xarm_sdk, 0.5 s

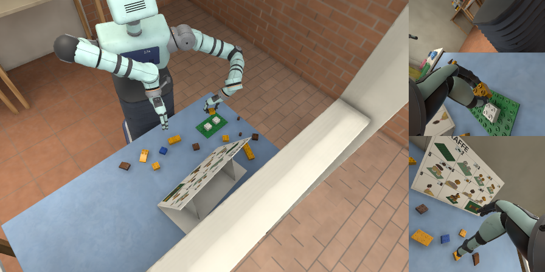R 484 3 246, 0 0 -100, 100 0 0, 81, tips 13 -10 103, 18 89 104, 3 89 105. L 382 287 80, 1 0 -100, 7 100 0, 27, tips 13 -17 104, 18 -56 106, 3 -57 105. Camera 1169 -124 1156, -50 24 -83, 36 93 6
right.set_servo_cartesian([483.8, 3.0, 245.7, -179.9, 0.1, 89.9])
right.set_gripper_position(850)
right.move_thumb(12.6, -10.2, 103.3)
right.move_index(17.8, 89.0, 104.3)
right.move_middle(3.4, 89.5, 105.3)
left.set_servo_cartesian([382.4, 286.9, 79.9, 179.8, 0.7, 175.8])
left.set_gripper_position(280)
left.move_thumb(12.7, -17.4, 104.5)
left.move_index(18.0, -56.0, 105.6)
left.move_middle(3.0, -57.1, 105.0)

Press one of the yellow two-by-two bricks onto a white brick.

right.set_servo_cartesian([483.8, 2.9, 245.6, -180.0, 0.0, 89.9])
left.set_servo_cartesian([407.8, 302.7, 78.0, 179.7, 1.0, 194.0])
left.set_gripper_position(128)
left.move_thumb(13.8, -34.6, 100.7)
left.move_index(17.4, -44.2, 102.3)
left.move_middle(3.3, -51.9, 103.2)
